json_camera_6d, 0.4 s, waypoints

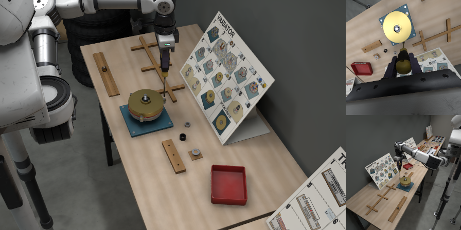R -29 -182 1415, -3 70 72, -18 -71 68, 31. Base. Camera 1982, 3 -70 -72
{"arm": {"position": [-0.029, -0.182, 1.415], "rotation": [-0.983, 0.113, -0.145, -0.182, -0.709, 0.682], "gripper": 0.031}, "base": [0.000, 0.000, 0.000]}

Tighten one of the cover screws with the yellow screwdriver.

{"arm": {"position": [-0.028, -0.181, 1.415], "rotation": [-0.421, 0.643, -0.640, -0.907, -0.317, 0.278], "gripper": 0.000}, "base": [0.000, 0.000, 0.000]}
